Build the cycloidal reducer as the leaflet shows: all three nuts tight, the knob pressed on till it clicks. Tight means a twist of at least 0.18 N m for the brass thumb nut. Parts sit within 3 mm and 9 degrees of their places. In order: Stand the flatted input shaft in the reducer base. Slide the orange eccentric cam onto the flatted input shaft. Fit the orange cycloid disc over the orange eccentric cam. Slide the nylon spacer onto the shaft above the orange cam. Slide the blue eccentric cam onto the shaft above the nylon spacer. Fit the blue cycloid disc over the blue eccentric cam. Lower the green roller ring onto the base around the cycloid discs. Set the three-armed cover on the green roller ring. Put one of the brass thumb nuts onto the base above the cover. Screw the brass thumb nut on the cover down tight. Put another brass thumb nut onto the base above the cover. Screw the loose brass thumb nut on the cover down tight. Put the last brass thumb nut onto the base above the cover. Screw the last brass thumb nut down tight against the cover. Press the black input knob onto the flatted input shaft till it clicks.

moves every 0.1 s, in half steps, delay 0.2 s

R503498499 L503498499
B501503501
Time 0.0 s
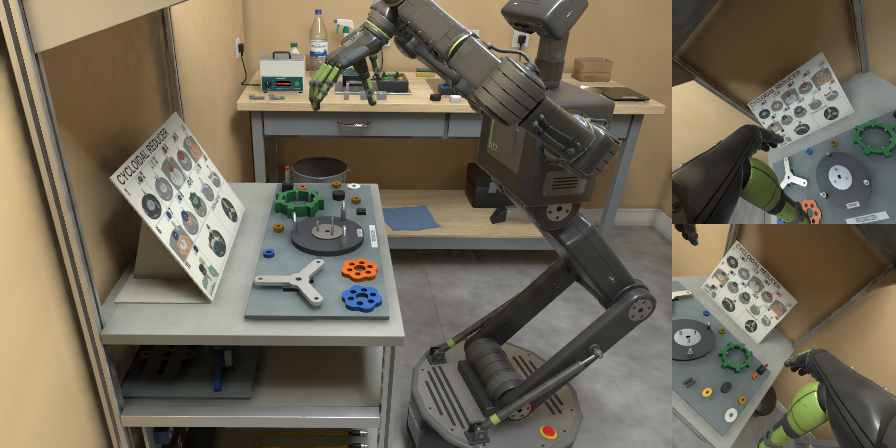C527 R514573596500600499402500482096t515488623i521606624m504606625r487607622l472604602e558560666 L505568516500600500598500518096t515512623i521394624m504394625r487393622l472396602e570551462

B503511503
B506522506
B509533509
B511542512
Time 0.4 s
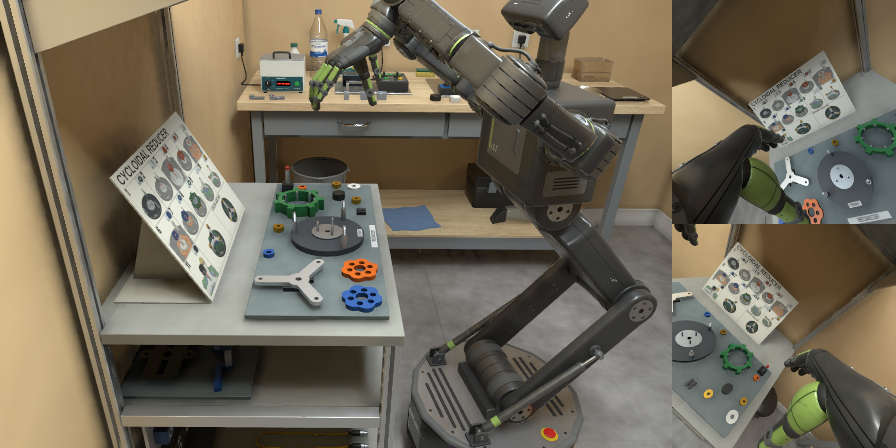C527 R513573592500600499402500481096t515488623i521606624m504606625r487607622l472604602e557560660 L505568512500600499598500519096t515512623i521394624m504394625r487393622l472396602e571551456

B513550514
B515556516
B516560517
B517562518
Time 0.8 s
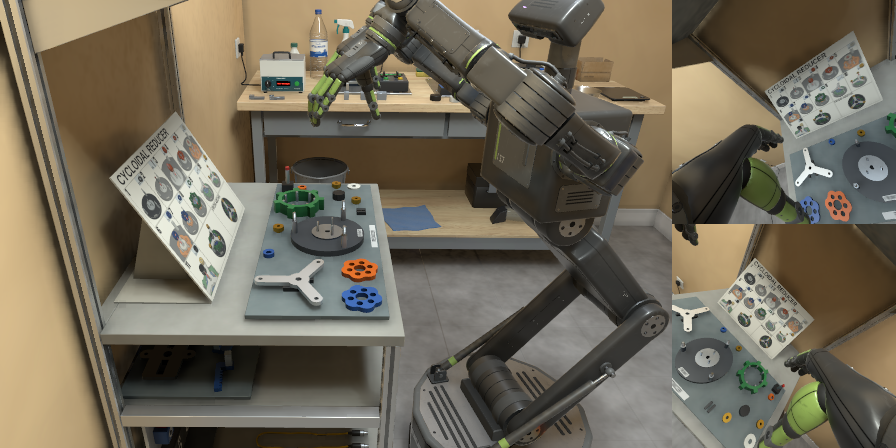C527 R511573563500600500403500477096t515488623i521606624m504606625r487607622l472604602e551560634 L506568482500600500597500523096t515512623i521394624m504394625r487393622l472396602e574551432

B517562518
B516561518
B515558516
B514552514
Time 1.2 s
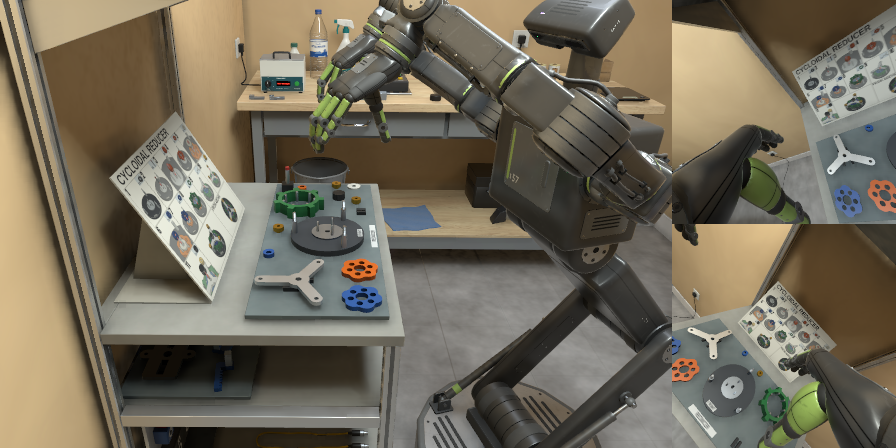C527 R509573528500600500404500471096t515488623i521606624m504606625r487607622l472604602e545560602 L508569447500600500596500528096t515512623i521394624m504394625r487393622l472396602e579551401

B512544513
R502498505 B509536511
B507526507
B504515504
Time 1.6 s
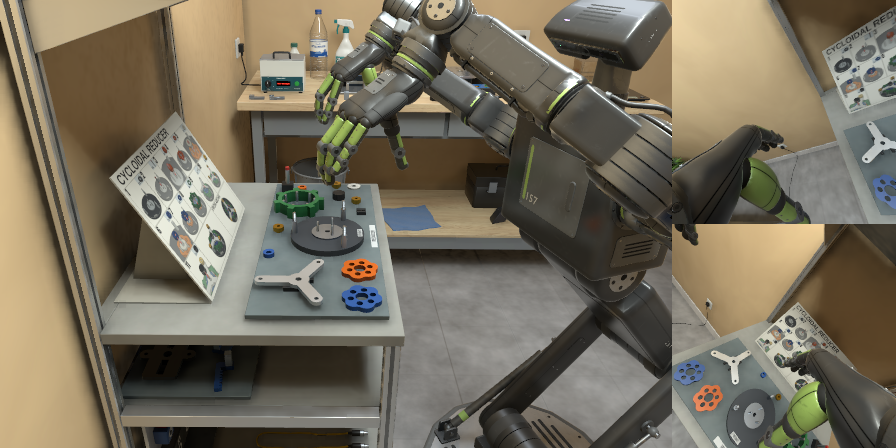C527 R509573502500600500405500468096t515488623i521606624m504606625r487607622l472604602e542560578 L512569421500600501595500532096t515512623i521394624m504394625r487393622l472396602e584551378

hold
hold
hold
hold
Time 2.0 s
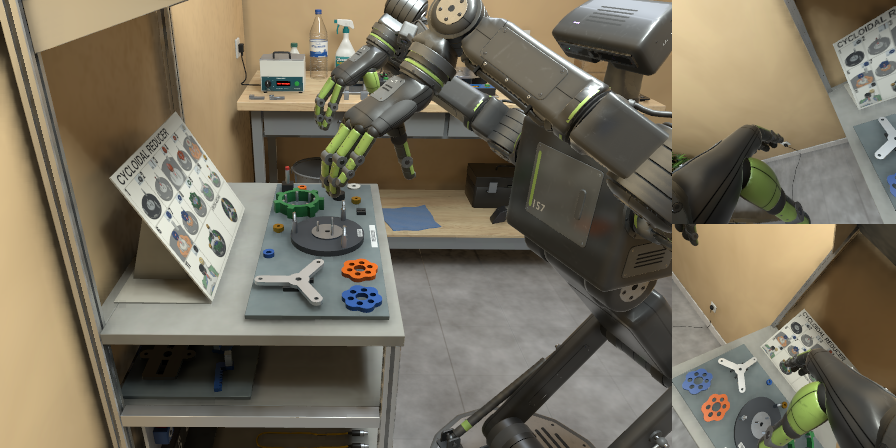C527 R509573498500600499406500467096t515488623i521606624m504606625r487607622l472604602e542560574 L513568417500600500594500533096t515512623i521394624m504394625r487393622l472396602e585551374

hold
hold
hold
hold
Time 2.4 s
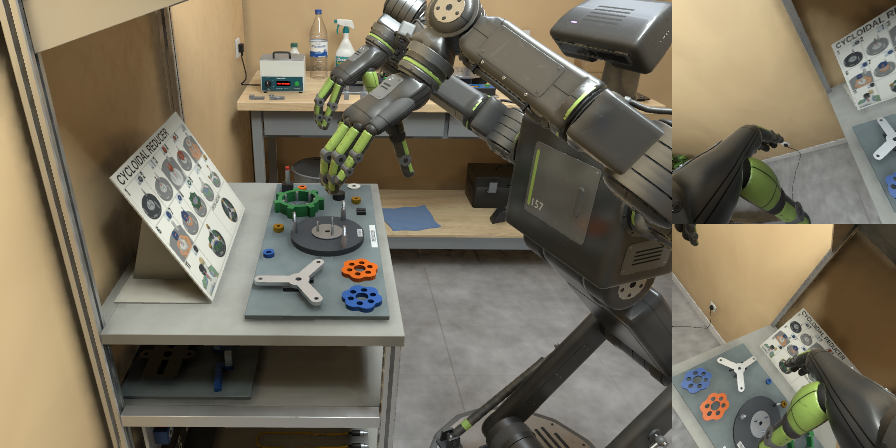C527 R509573498500600500406500467096t515488623i521606624m504606625r487607622l472604602e542560573 L512568417500600500594500533096t515512623i521394624m504394625r487393622l472396602e585551374

hold
hold
hold
Ri499500500m500490500r500497501
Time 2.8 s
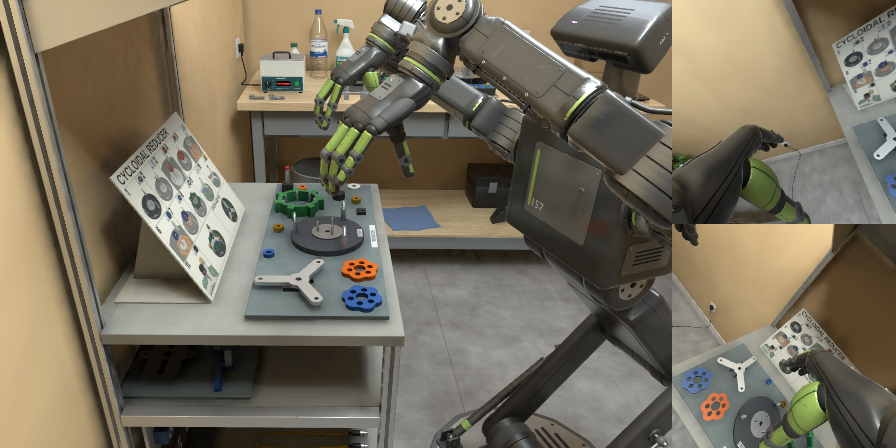C527 R509573498500600499406500467096t515488623i521606624m504606625r487607622l472604602e542560573 L512568418500600500594500533096t515512623i521394624m504394625r487393622l472396602e585551374

Ri497500500m500466493r500476499l501488505
Ri495500500m501446471r501442481l504457504
Ri495500500m502453457r502441455l507438480
Rm501475463r502465451l505452456
Rr501491469l502480458
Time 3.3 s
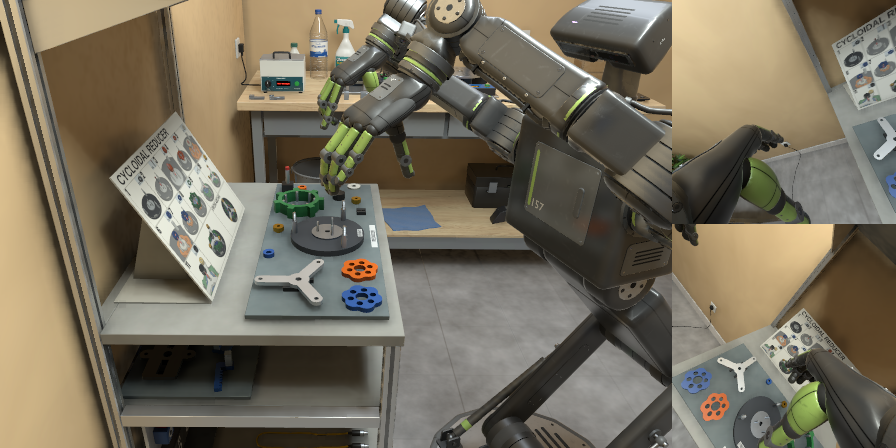C527 R509573498500600499406500467078t515488623i517605624m505558606r488560612l474572609e542560573 L512568417500600500594500533096t515512623i521394624m504394625r487393622l472396602e585551374

Rm501498493r501499490l501499479
Rm501500495r501500498l501501495
Rm500500496r500500498l501500498
Rr500500498
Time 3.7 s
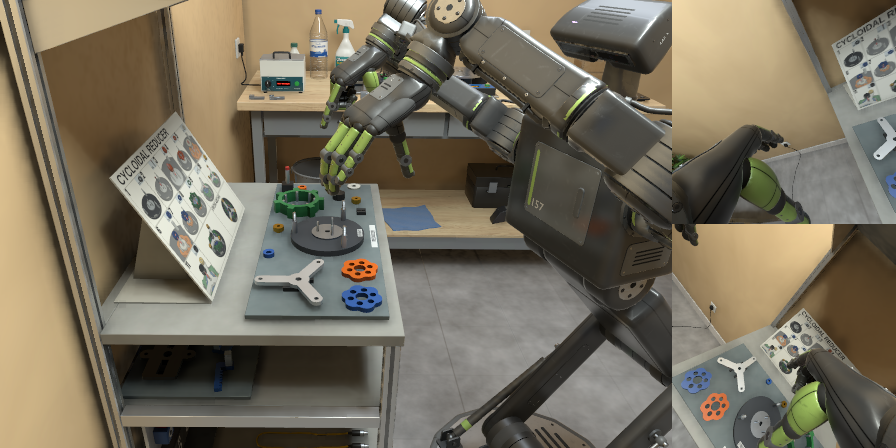C527 R509573498500600499406500467072t515488623i515605624m506543577r490539570l479538563e542560573 L512568417500600500594500533096t515512623i521394624m504394625r487393622l472396602e585551374

Rr500500498l500500498
Rr500500498
hold
Rr500501499l500501499
Rr500501499
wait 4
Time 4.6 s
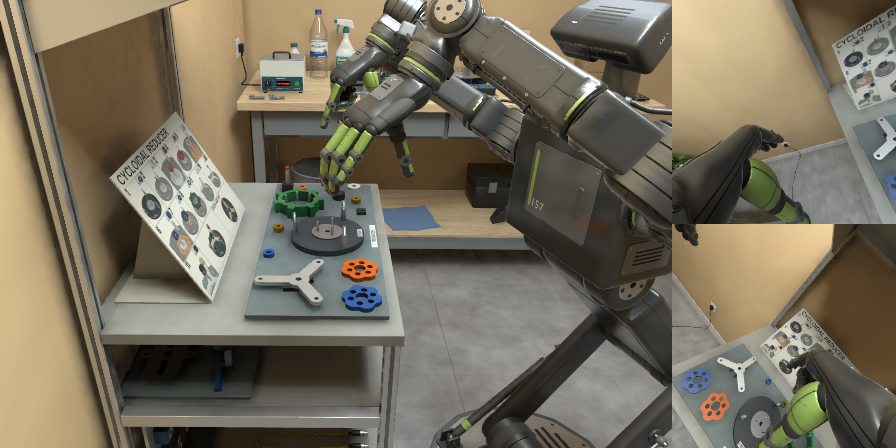C527 R509573498500600499406500467072t515488623i515605624m506543574r490540566l479539559e542560573 L512568417500600500594500533096t515512623i521394624m504394625r487393622l472396602e585551374

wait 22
R504498497
R505502494497500496500
R510506489493500492500
R514508487489500487500
R516510482484502483500
R521512477480502478500
R527512474477502474500
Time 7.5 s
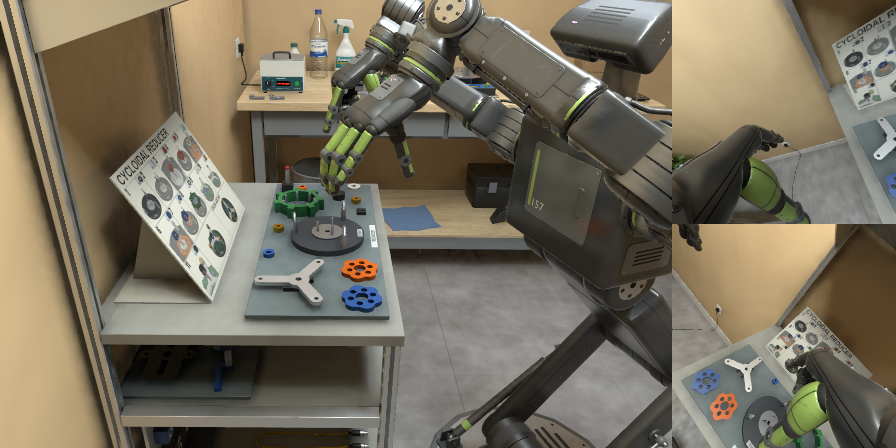C527 R511575495508599493406505467072t515488623i515605624m506543574r490540566l479539559e541562574 L512568417500600500594500533096t515512623i521394624m504394625r487393622l472396602e585551374

R531512471474504468500
R535508468469508464500e502516510
R536504465466510457500e504518514
R539498464465512450500
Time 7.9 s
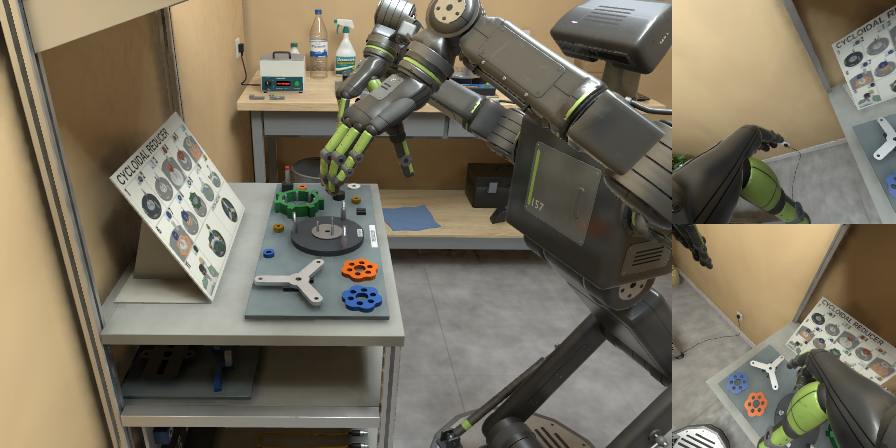C527 R517578489529592474408520467072t515488623i515605624m506543574r490540566l479539559e541566575 L512568417500600500594500533096t515512623i521394624m504394625r487393622l472396602e585551374

R541490465464514445500
R538478466460516438500
R535468468459518431500
R527456474460522425500
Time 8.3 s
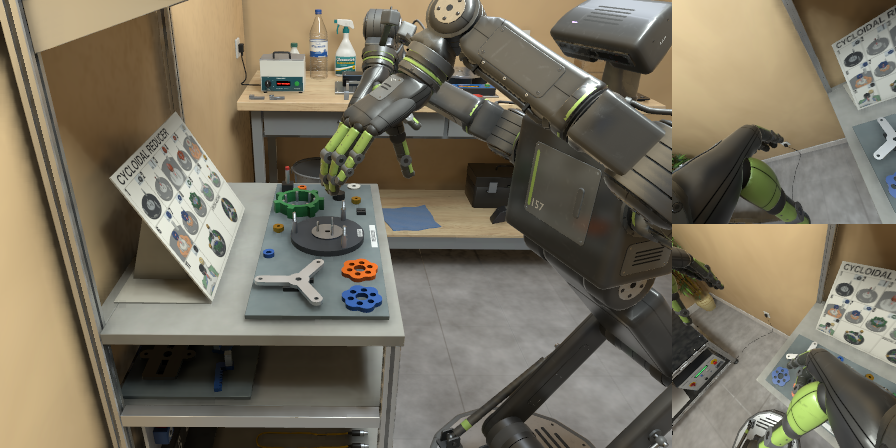C527 R527576480556564448417545467072t515488623i515605624m506543574r490540566l479539559e541571578 L512568417500600500594500533096t515512623i521394624m504394625r487393622l472396602e585551374

R516446479462524417500
R503440486463524411500
R486436493463526406500
R467432503464526400500
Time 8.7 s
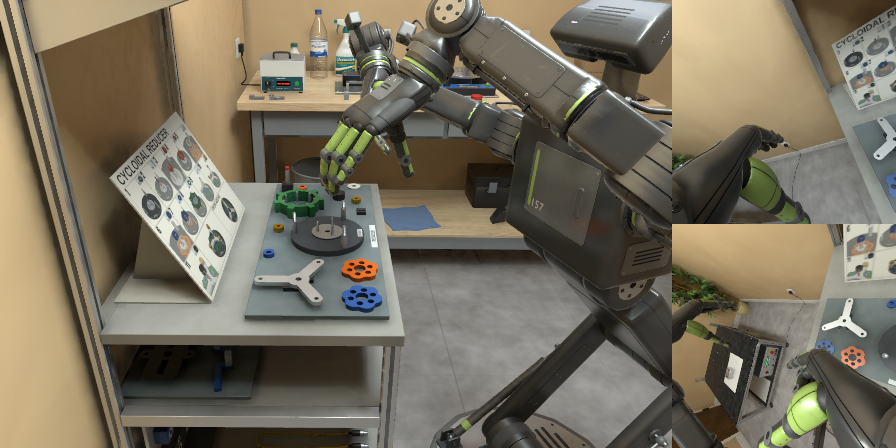C527 R532563474567506426449576460072t515488623i515605624m506543574r490540566l479539559e543578581 L512568418500600500594500533096t515512623i521394624m504394625r487393622l472396602e585551374

R450436514465526394500
R431444525466524387500
R413454536466524385500
R395468549466524380500
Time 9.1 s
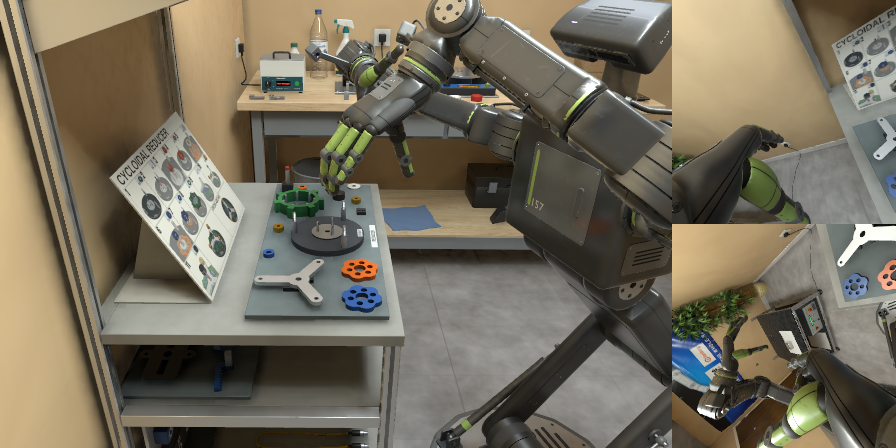C527 R521547475530444422505582443072t515488623i515605624m506543574r490540566l479539559e546584585 L512568418500600500594500533096t515512623i521394624m504394625r487393622l472396602e585551374

R382484560463524377500
R371500574458526374500
R369518590454530377500
R384528600456534386500
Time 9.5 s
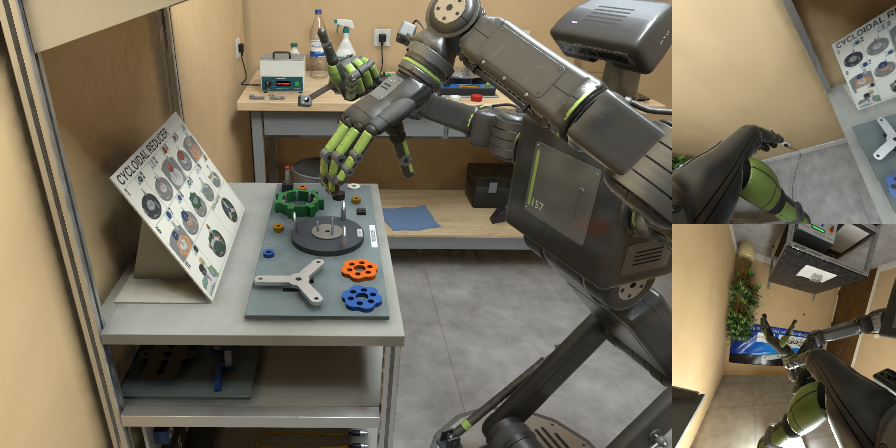C527 R493541488454432442551533420072t515488623i515605624m506543574r490540566l479539559e552587590 L512568418500600500594500533096t515512623i521394624m504394625r487393622l472396602e585551374

R404532605457538401500
R423530608461540416500
R437526611463542429500
R449522618467546438500
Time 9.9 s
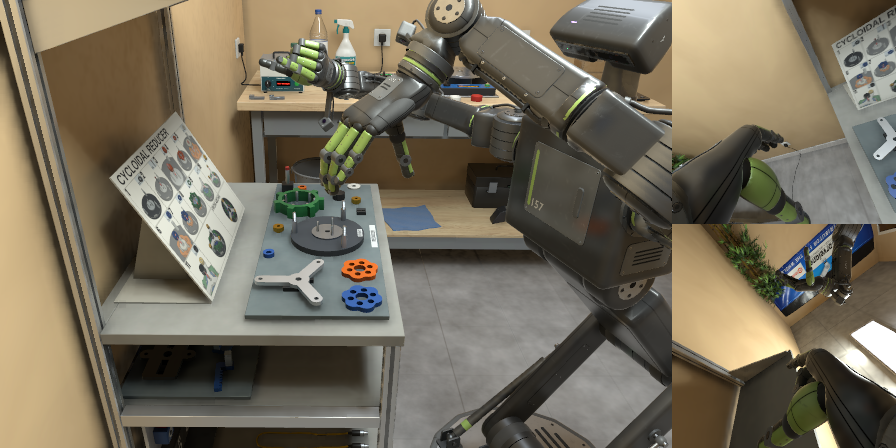C527 R466550512404481478528466410072t515488623i515605624m506543574r490540566l479539559e559588594 L512568418500600500594500533096t515512623i521394624m504394625r487393622l472396602e585551374

R460524624471548444500
R471524625472546449500
R482526624476544451500
R492532618480542451500
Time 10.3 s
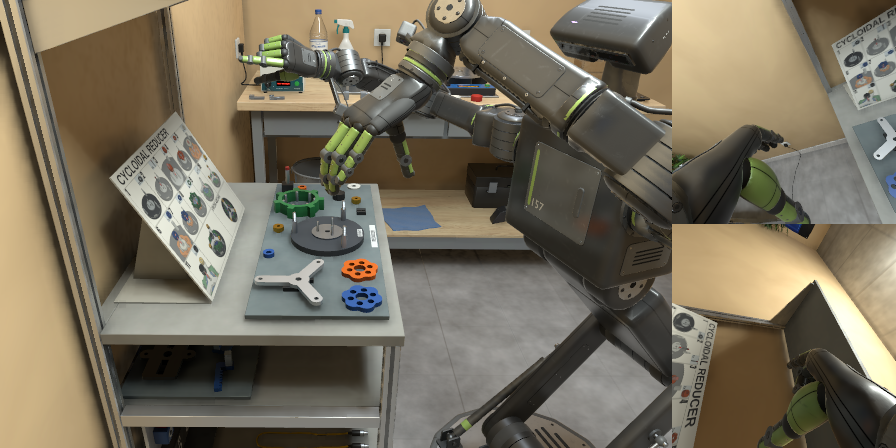C527 R455558540404526510476443422072t515488623i515605624m506543574r490540566l479539559e562587596 L512568418500600500594500533096t515512623i521394624m504394625r487393622l472396602e585551374

R504536608482538452500
R514540598482532452500
R523540585484524453500
R531540570484518453500
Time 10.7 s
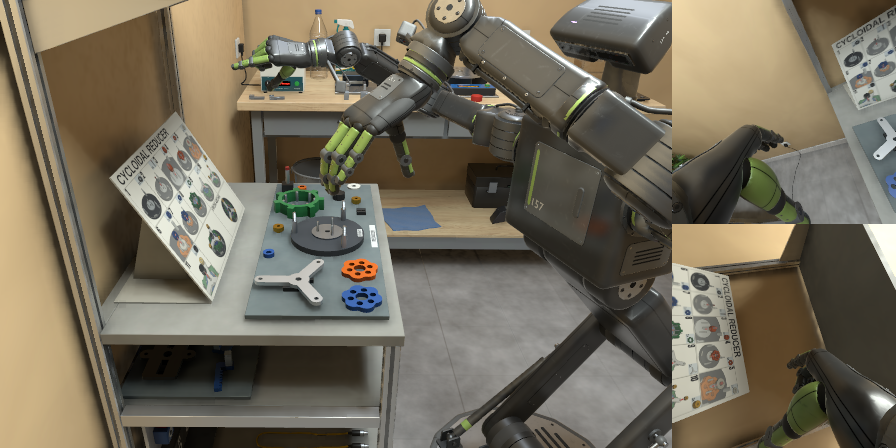C527 R454568566427562527435448444072t515488623i515605624m506543574r490540566l479539559e563587597 L512568418500600500594500533096t515512623i521394624m504394625r487393622l472396602e585551374

R537538558483514455500
R542536545484508458500
R546530533484504462500
R548524525485500465500
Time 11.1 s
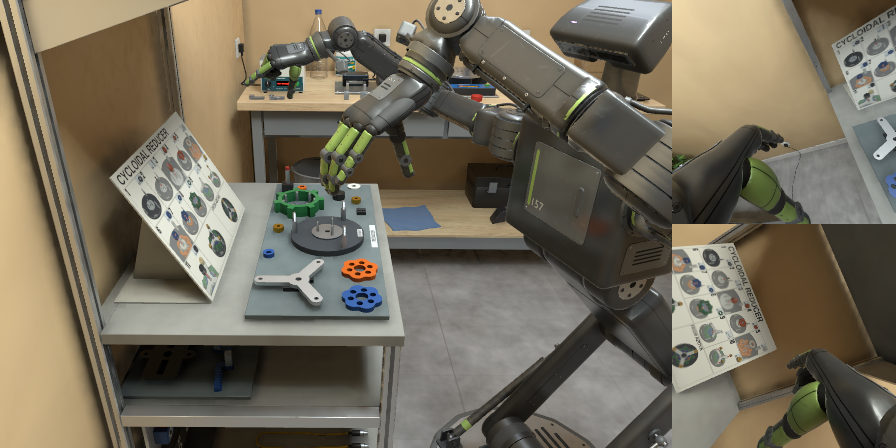C527 R462579581457587524414469459072t515488623i515605624m506543574r490540566l479539559e563586597 L512568418500600500594500533096t515512623i521394624m504394625r487393622l472396602e585551374

R546520520485496468500
R543516513485494472500
R541512508486494475500e492504498
R537508506489494478500e492506498
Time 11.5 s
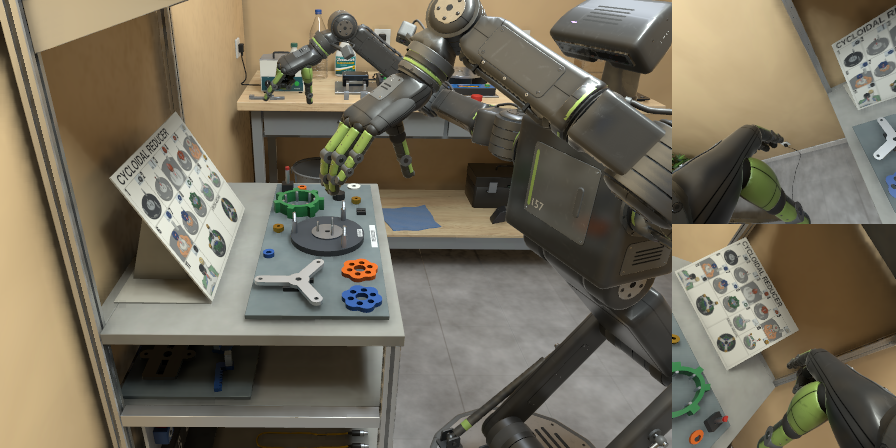C527 R473586586480597513409487460072t515488623i515605624m506543574r490540566l479539559e563586597 L512568418500600500594500533096t515512623i521394624m504394625r487393622l472396602e585551374

R532504503491494482500
R529502501492494485500
R524500501492494489500
R518498500495496493500
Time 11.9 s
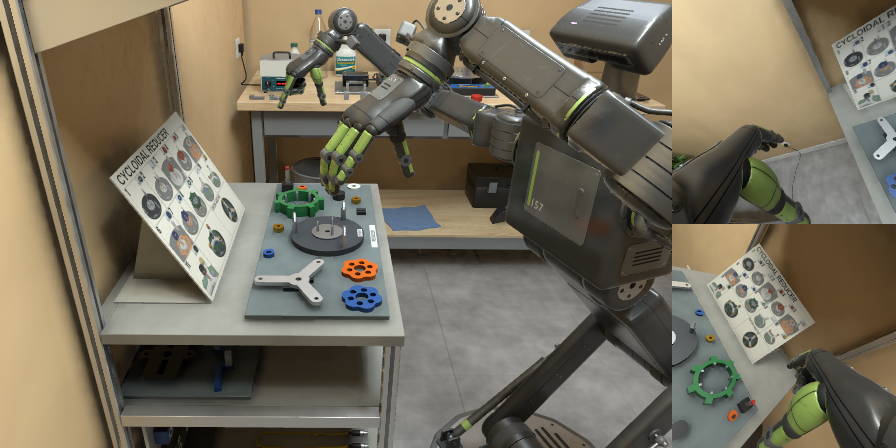C527 R480588587495600504410497456072t515488623i515605624m506543574r490540566l479539559e562586596 L512568418500600500594500533096t515512623i521394624m504394625r487393622l472396602e585551374

R512498499497498496500
hold
hold
hold
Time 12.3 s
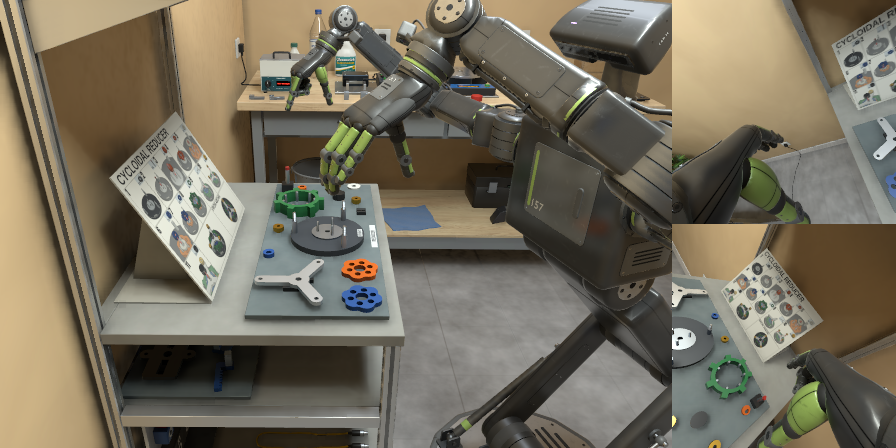C527 R484589587500600500411500454072t515488623i515605624m506543574r490540566l479539559e562586596 L512568418500600500594500533096t515512623i521394624m504394625r487393622l472396602e585551374

hold
R504496497
R506494497
hold
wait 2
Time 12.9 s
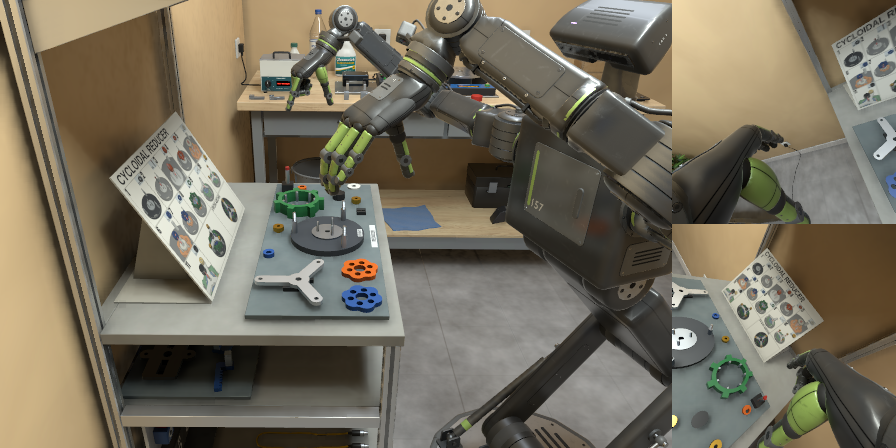C527 R484588587500600500411500454072t515488623i515605624m506543574r490540566l479539559e562586596 L512568418500600500594500533096t515512623i521394624m504394625r487393622l472396602e585551374

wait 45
R500508500500498500500t500509502i500485502 L514502491
R495522502500496500500t500512502i500482502 L525506482
R486540504498494499500t500513501i500486501 L543514470
R478560507498490499500t500510500i500489500 L560520459
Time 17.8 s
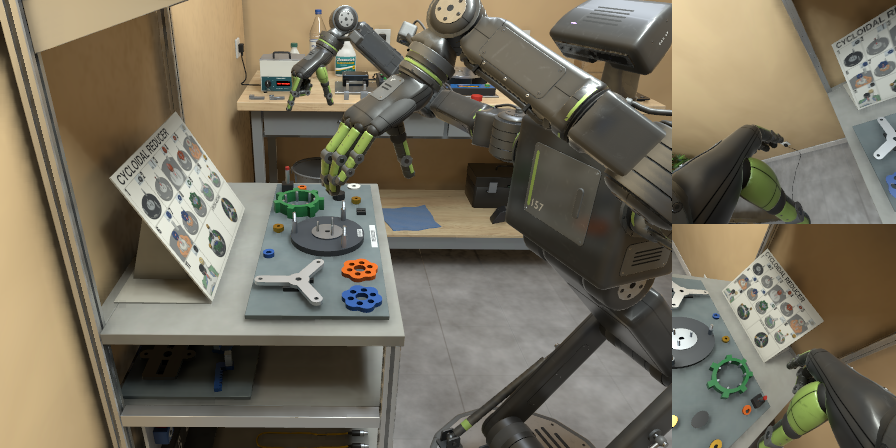C527 R483590587500600500412500453062t515493624i515596625m506543574r490540566l479539559e563586597 L514569416500600500594500533096t515512623i521394624m504394625r487393622l472396602e587552372

R474578507500486500500t500509500i500489500 L575524447
R469588508500486500500t500509500i500490500 L584528440
R468590510500486500500t500509500i500488500 L586530439
R469590508499486502500t500508500i500494500 L588530440
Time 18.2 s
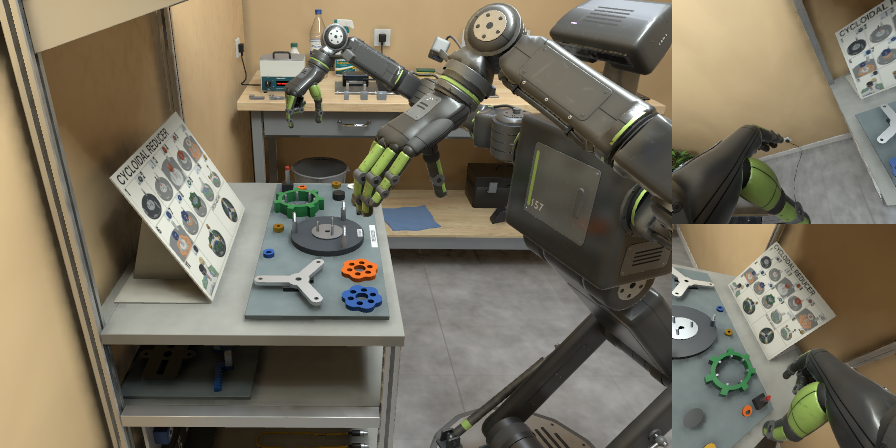C527 R478605589501600500416501446040t515507625i515580626m506543574r490540566l479539559e563588597 L527574407499600500594501533096t515512623i521394624m504394625r487393622l472396602e600558359

R473580508499488502500t500509500i500494500 L588530440
R481564506502490501500t500509500 L587528437
R489544503502494501500t500502499i500494499 L587530437e601540467
R496524500t501514497i502484496m500500498r500500498l500500498 L588530440
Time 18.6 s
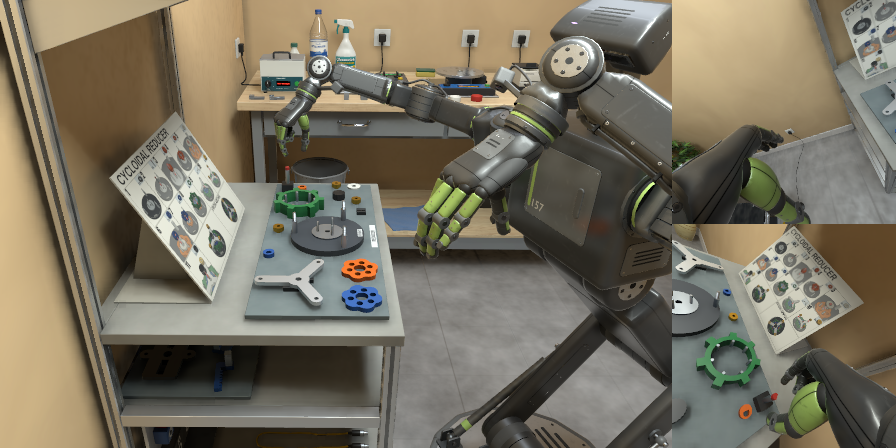C527 R471624591501600499422500438024t515518625i515571626m506543574r490540566l479539559e558591594 L546581393499600500594501533096t515512623i521394624m504394625r487393622l472396602e619567348

R502508501t500505499i500496499m500501500r500500499l501500500 L580526447
Rt501512498i501492498m500500498r500500498l500500499 L567522454501498498500
R500498500t499497501i499509502m500500501r500500501l500500501 L547516466
L529510479
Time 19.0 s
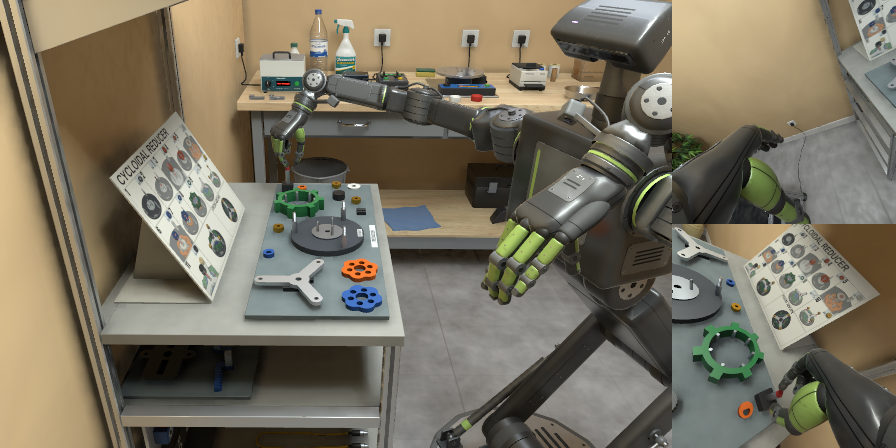C527 R469630592500600500423500436010t516527623i516561624m506544573r490540565l479539559e558592594 L564588381499600500594501533096t515512623i521394624m504394625r487393622l472396602e641577344

Rm500500502 L512504490
hold
hold
hold
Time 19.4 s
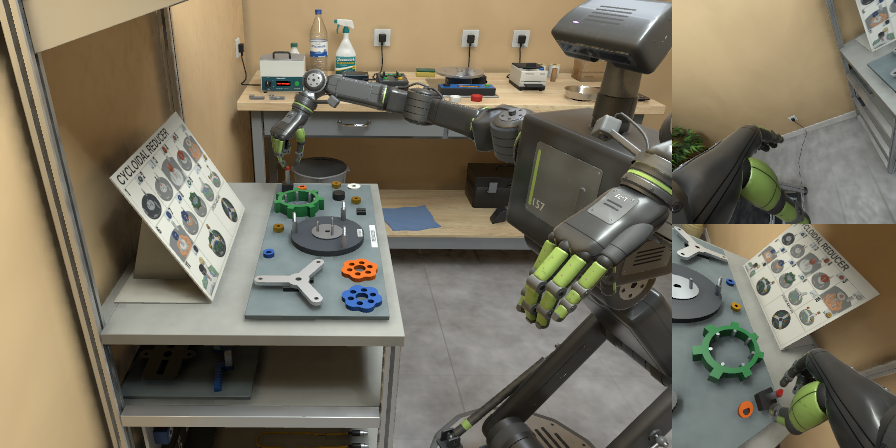C527 R469630592500600500423500437016t515525624i516569625m506543574r490540566l478539559e557592594 L569590377500600500594500534096t515512623i521394624m504394625r487393622l472396602e645579344

L502498496
L505498496
hold
hold
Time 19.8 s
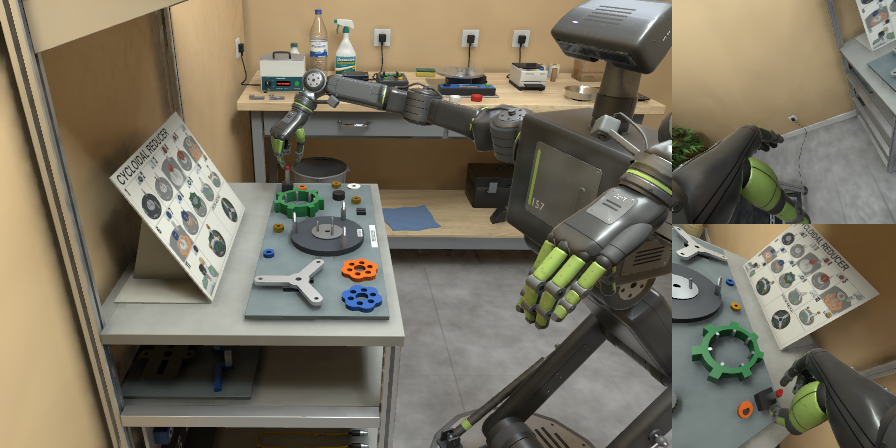C527 R469630592500600500423500437016t515525624i516569625m506543574r490540566l478539559e557592594 L569590377500600500594500534096t515512623i521394624m504394625r487393622l472396602e646579344

L501498498
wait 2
R497504496500498500500
R493512496
R493520496500498500500
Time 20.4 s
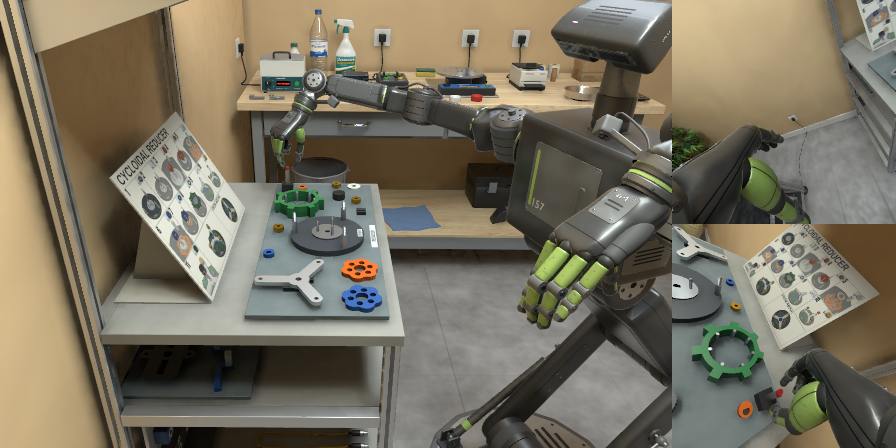C527 R469630591500600500423500436016t515525624i516569625m506543574r490540566l478539559e557592593 L569590377500600500594500534096t515512623i521394624m504394625r487393622l472396602e646579344

R496524495
R497522496
R500516500
hold
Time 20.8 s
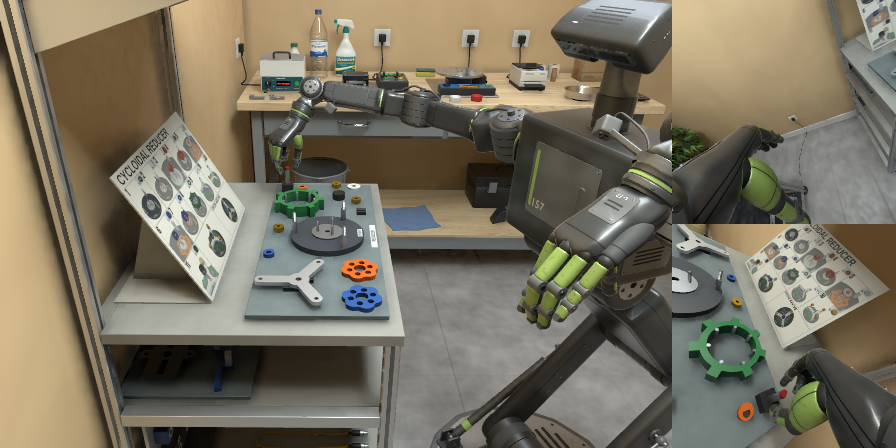C527 R467635591501600500424500435016t515525624i516569626m506543574r490540566l478539559e556594592 L569590377500600500594500534096t515512623i521394624m504394625r487393622l472396602e646579344

hold
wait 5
Rt500505500i500495500
hold
Rt500505500i500495500
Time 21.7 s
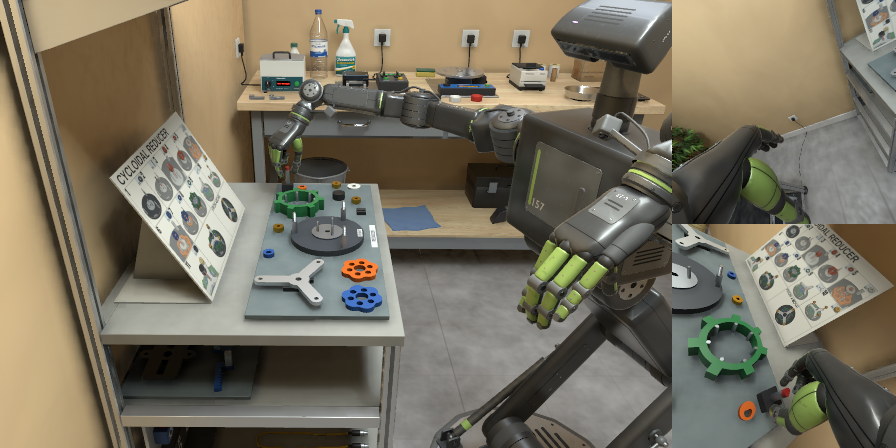C527 R467636591500600500424500436016t515525624i516569626m506543574r490540566l478539559e556594592 L569590377500600500594500534096t515512623i521394624m504394625r487393622l472396602e646579344

Rt500504500i500495500
Rt500504500i500494500
Rt500504500i500494500
Rt500504500i501494500
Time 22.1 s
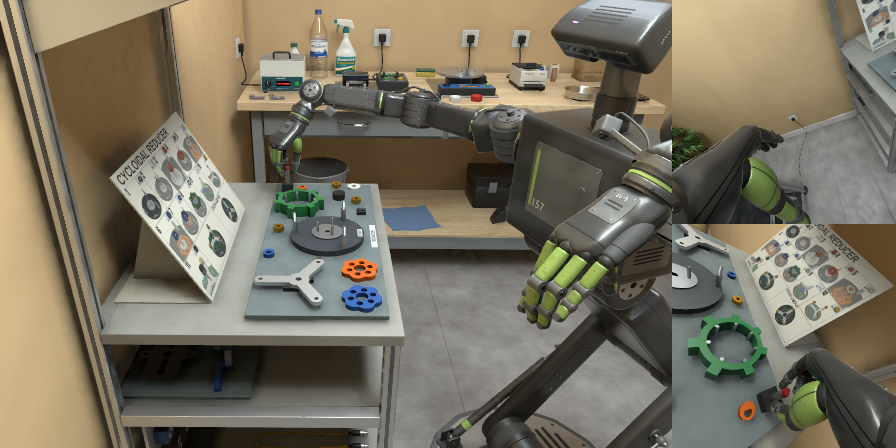C527 R467636591500600500424500436007t515531624i516562626m506543574r490540566l478539559e556594592 L569590377500600500594500534096t515512623i521394624m504394625r487393622l472396602e646579344

Rt500504500i501497500
Rt500501500i501497499
Rt500508497i501489496m500500498r500500499l500500499
Rt502516494i503482493m500500497r500500497l501500497
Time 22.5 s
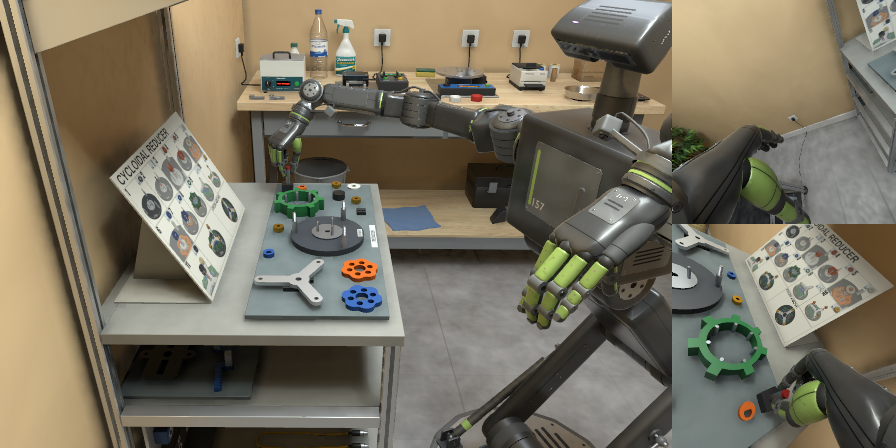C527 R467636591500600500424500436002t515534625i516558626m506543574r490540566l478539559e556594592 L569590377500600500594500534096t515512623i521394624m504394625r487393622l472396602e646579344

Rt502521492i504478491m500500497
Rm500500497r500500497l501501497
R503498499m500500497r500500497
Rm500500497r500500497l500500498
